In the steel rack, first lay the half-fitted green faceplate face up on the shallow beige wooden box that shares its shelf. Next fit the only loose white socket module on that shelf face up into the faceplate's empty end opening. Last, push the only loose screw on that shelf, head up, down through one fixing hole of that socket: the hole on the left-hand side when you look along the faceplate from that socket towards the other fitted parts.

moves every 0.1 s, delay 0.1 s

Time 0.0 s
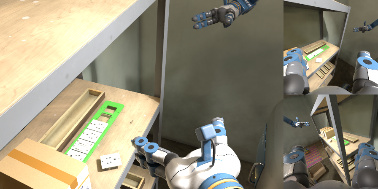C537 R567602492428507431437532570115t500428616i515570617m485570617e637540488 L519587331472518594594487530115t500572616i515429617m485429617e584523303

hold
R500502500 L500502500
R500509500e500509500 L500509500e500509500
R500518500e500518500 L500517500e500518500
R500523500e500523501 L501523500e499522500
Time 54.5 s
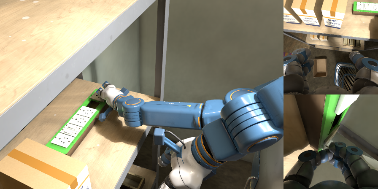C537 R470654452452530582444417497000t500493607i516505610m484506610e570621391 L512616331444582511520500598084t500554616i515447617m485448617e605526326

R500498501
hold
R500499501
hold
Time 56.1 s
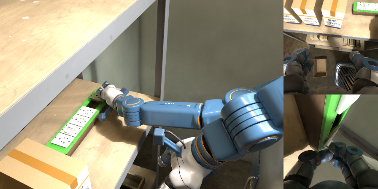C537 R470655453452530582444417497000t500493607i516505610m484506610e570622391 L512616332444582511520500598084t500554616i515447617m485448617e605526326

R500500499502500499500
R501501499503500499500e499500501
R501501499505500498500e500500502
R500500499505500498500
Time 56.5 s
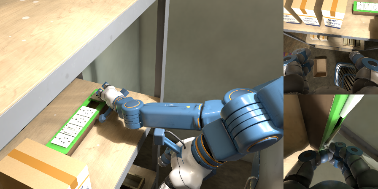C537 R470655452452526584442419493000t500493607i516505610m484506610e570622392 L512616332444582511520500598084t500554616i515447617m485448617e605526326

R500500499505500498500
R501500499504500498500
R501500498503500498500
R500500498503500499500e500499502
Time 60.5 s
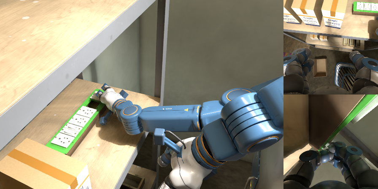C537 R470655452453521586439422486000t500495607i516504610m484505610e569623394 L512616331444582511520500598084t500554616i515447617m485448617e606526326

R501500498
hold
hold
hold
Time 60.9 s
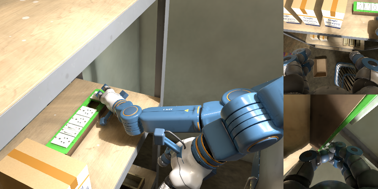C537 R470655452453521586439422486000t500494607i516505610m484505610e569623393 L512616331444582511520500598084t500554616i515447617m485448617e606526326

hold
Ri500499499m500499499
Rt500501500i501500500m500499500
R500499500t500499500i500501500m500501500
Rt500498500i500502501m500501501
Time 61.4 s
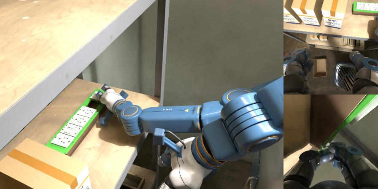C537 R470655452453521586439422486000t500494607i516505610m484506611e569623393 L512616331444582511520500598084t500554616i515447617m485448617e606526326

Rt500495500i499504502m501504501
Rt500492501i499507499m501507498
Ri499507499m501507499
Rm500505499
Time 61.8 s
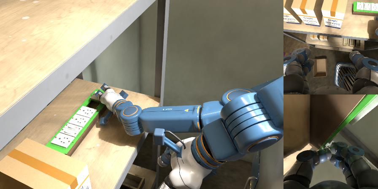C537 R470655452453521586439422486000t500488608i515510610m484510610e569623393 L512616331444582511520500598084t500554616i515447617m485448617e606526326

Rt500497500m500503500
Rt500498500
Rt500498500
hold
hold
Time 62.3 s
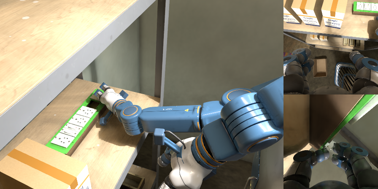C537 R470655452453521586439422486006t500485608i515513610m484513610e569623393 L512616331444582511520500598084t500554616i515447617m485448617e606526326

R500499500
Rt500499501
hold
Rt500500501
R501500500
Rt500501500
hold
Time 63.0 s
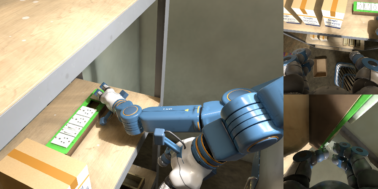C537 R470655452453521586439422486006t500485608i515513610m484513610e570623393 L512616331444582511520500598084t500554616i515447617m485448617e606526326

R500499499t500495500i500506500m500506500
R500496499t500488500i500511500m500511500
R500494499498500499500t500489500i500511500m500511500
R500493498495499498500t500492500
R499493497491499497500i500505500m500505500
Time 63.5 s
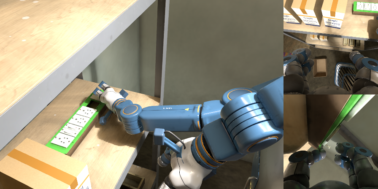C537 R470653451453523585438422488024t500476608i515522609m484522609e569620391 L512616332444582511520500598084t500554616i515447617m485448617e606526326

R497493496488499496500
R495494496485498495500
R494495497484498494500
R492497498484498493500
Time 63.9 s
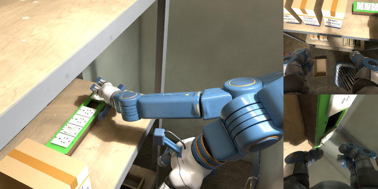C537 R468651450453543578433425501029t500473608i515525609m484525609e567608395 L512616331444582511520500598084t500554616i515447617m485448617e606526326

R490500499484498493500
R492501501485498495500
R496501502488498496500
R499502502492499497500
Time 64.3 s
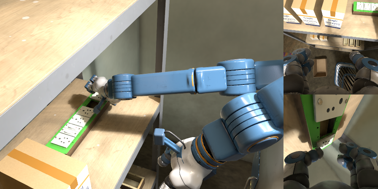C537 R465651449456563564427434515030t500473608i515525609m484525609e564602407 L512616332444582511520500598084t500554616i515447617m485448617e606526326

R499502502
R500501502499500500500
hold
hold
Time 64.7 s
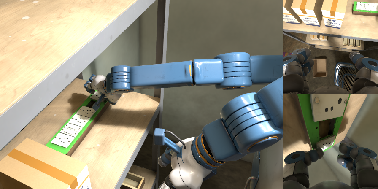C537 R465652450457567560425436518030t500473608i515525609m484525609e564602409 L512616332444582511520500598084t500554616i515447617m485448617e606526326

hold
R500499500
hold
R499500501
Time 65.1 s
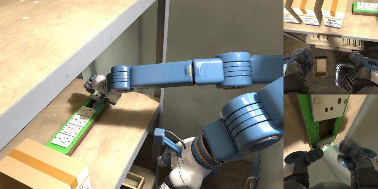C537 R464651450457567560425436518030t500473608i515525609m484525609e564603409 L512616332444582511520500598084t500554616i515447617m485448617e606526326

R499500501
R499500501
hold
R500500501
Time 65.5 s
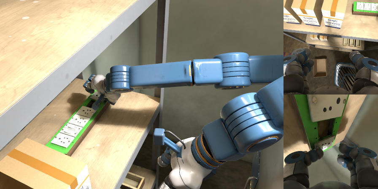C537 R464651451457567560425436518030t500473608i515525609m484525609e564604411 L512616332444582511520500598084t500554616i515447617m485448617e606526326

hold
hold
hold
R502499499
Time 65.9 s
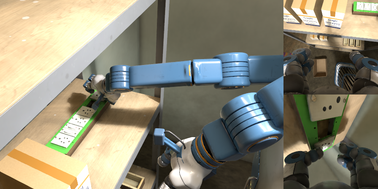C537 R464652451457567560425436518030t500473608i515525609m484525609e564604411 L512616332444582511520500598084t500554616i515447617m485448617e606526326

R504499499
R506499501
R506499503
R504500504
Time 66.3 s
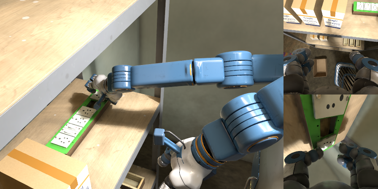C537 R466651451457567560426436518030t500473608i515525609m484525609e564600407 L512616331444582511520500598084t500554616i515447617m485448617e606526326

R501500503
R499499502
hold
hold
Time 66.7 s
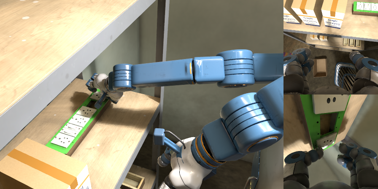C537 R466651452457567560425436518030t500473608i515525609m484525609e564600408 L512616332444582511520500598084t500554616i515447617m485448617e606526326

R500500500
hold
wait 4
R500499501
hold
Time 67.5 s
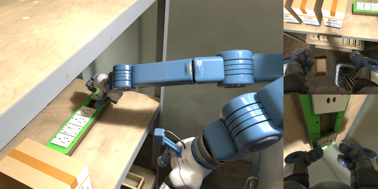C537 R466651452457567560425436518030t500473608i515525609m484525609e564600408 L512616331444582511520500598084t500554616i515447617m485448617e606526326

hold
R500500500
hold
hold
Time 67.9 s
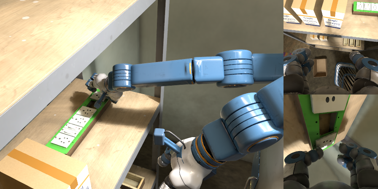C537 R466651453457567560425436518030t500473608i515525609m484525609e564601409 L512616331444582511520500598084t500554616i515447617m485448617e606526326

hold
R501499500
R502499501
R503500502
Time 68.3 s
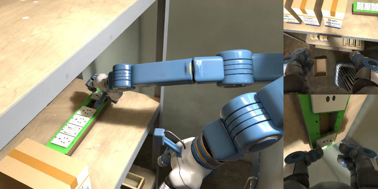C537 R466651453457567561425436518030t500473608i515525609m484525609e564600408 L512616332444582511520500598084t500554616i515447617m485448617e606526326

R502500504
R500499504
R499499502
hold
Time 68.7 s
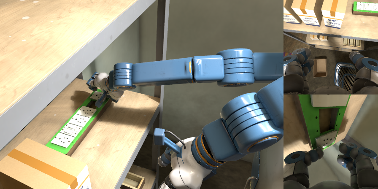C537 R466651454457567560425436518030t500473608i515525609m484525609e564600409 L512616332444582511520500598084t500554616i515447617m485448617e606526326

R499500500
hold
hold
R500499500
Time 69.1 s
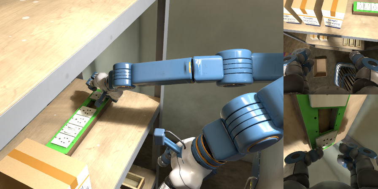C537 R466652454457567561425436518030t500473608i515525609m484525609e564600409 L512616332444582511520500598084t500554616i515447617m485448617e606526326

Rt500500499
hold
hold
hold
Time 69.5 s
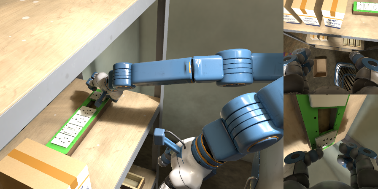C537 R466651454457567560425436518030t500473607i515525609m484525609e564600409 L512616331444582511520500598084t500554616i515447617m485448617e606526326

R501498500
R502496500
R501494500
R499492500
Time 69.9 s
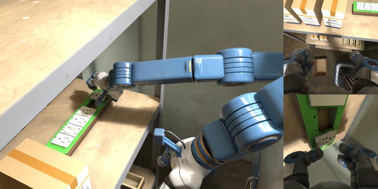C537 R466650454457567560425436518030t500473607i515525609m484525609e564599409 L512616331444582511520500598084t500554616i515447617m485448617e606526326

R495493500
R492496501
R492499501
R494500500
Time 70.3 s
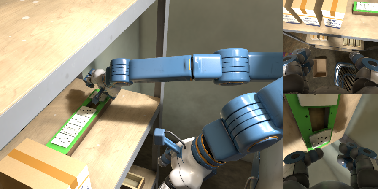C537 R463648454457567560425436518030t500473607i515525609m484525609e563604415 L512616332444582511520500598084t500554616i515447617m485448617e606526326

R497501500
R499502500
R500503499
hold
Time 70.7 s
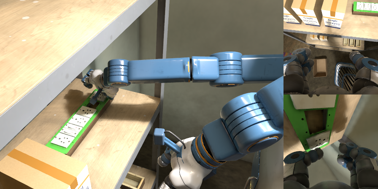C537 R462649454457567561425436518030t500473607i515525609m484525609e563609420 L512616332444582511520500598084t500554616i515447617m485448617e606526326

R501501500
R502501500
R502500499
R502499499
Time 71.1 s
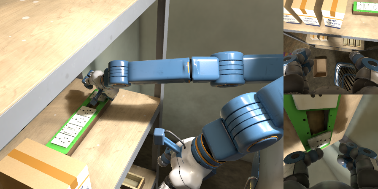C537 R462649454457567560426436518030t500473607i515525609m484525609e563606417 L512616331444582511520500598084t500554616i515447617m485448617e606526326

R502500499
R502500499
hold
hold
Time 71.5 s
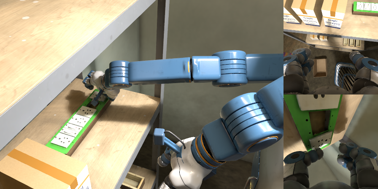C537 R463650454457567560425436518030t500473607i515525609m484525609e563604414 L512616331444582511520500598084t500554616i515447617m485448617e606526326

R501499499
hold
hold
hold
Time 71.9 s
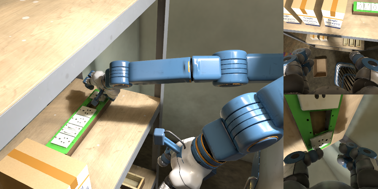C537 R463650454457567560425436518030t500473607i515525609m484525609e563604414 L512616331444582511520500598084t500554616i515447617m485448617e606526326

R499502501
R498505502
R498506503
R499505502
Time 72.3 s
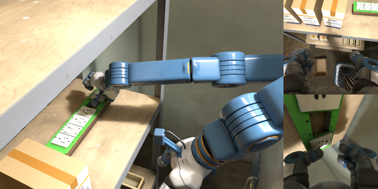C537 R463651455457567561425436518030t500473607i515525609m484525609e563607417 L512616332444582511520500598084t500554616i515447617m485448617e606526326

R500503500
R500502500t500500501
R500502500
Rt500499501
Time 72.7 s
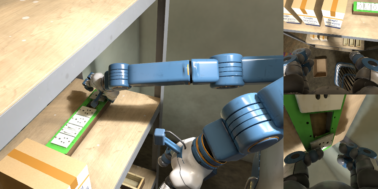C537 R462652455457567561425436518029t500474607i515525609m484525609e563609418 L512616331444582511520500598084t500554616i515447617m485448617e606526326

hold
Rt500498501
R500501500
R501494500
R501485499499500500500
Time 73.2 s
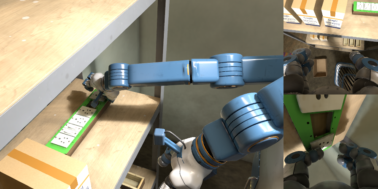C537 R463651455457567560425436518030t500473608i515525609m484525609e563607417 L512616332444582511520500598084t500554616i515447617m485448617e606526326

R506481492498500501500
R513485485497500501500
R518487479497499501500t500501500
R520488477496499502500
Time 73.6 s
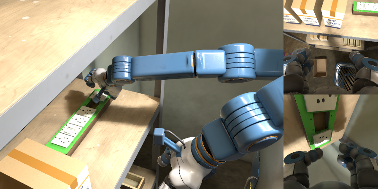C537 R467645449456569557426436520030t500473608i515525609m484525609e566592405 L512616331444582511520500598084t500554616i515447617m485448617e606526326

R527485470494500502500
R536482461493500502500
R540480454498500501500
R539481453503501498500e535482452
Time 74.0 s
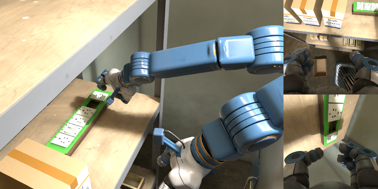C537 R482637432453571552428435524029t500473608i515525609m484525609e579574387 L512616332444582511520500598084t500554616i515447617m485448617e605526326

R536482456506501497500e533492455
R532484460507501497500
R525487469506501497500
R519490478504501498500
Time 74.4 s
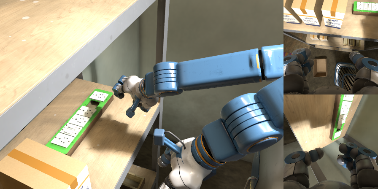C537 R496630415456568558426436519029t500473608i515525609m484525609e593571370 L512616331444582511520500598084t500554616i515447617m485448617e605526326

R510495488
R503499497501501499500
hold
R499500501
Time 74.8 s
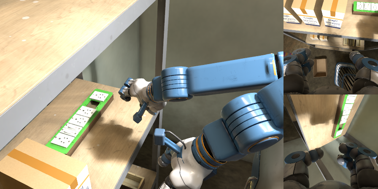C537 R498629412457567560425436518029t500473608i515525609m484525609e595571367 L512616332444582511520500598084t500554616i515447617m485448617e605526326

hold
hold
hold
hold
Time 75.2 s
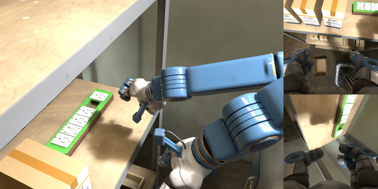C537 R498629412457567560425436518029t500473608i515525609m484525609e595571368 L512616331444582511520500598084t500554616i515447617m485448617e605526326

hold
hold
hold
hold
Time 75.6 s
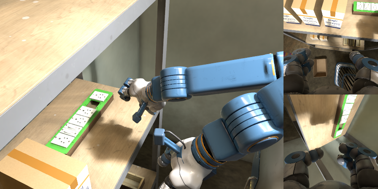C537 R498629412457567560425436518029t500473608i515525609m484525609e595571368 L512616331444582511520500598084t500554616i515447617m485448617e605526326

hold
hold
hold
hold
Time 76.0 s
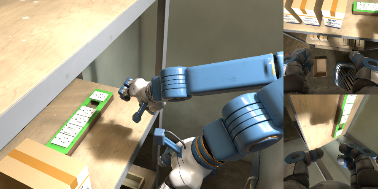C537 R498629412457567560425436518029t500473608i515525609m484525609e595571368 L512616331444582511520500598084t500554616i515447617m485448617e605526326

done
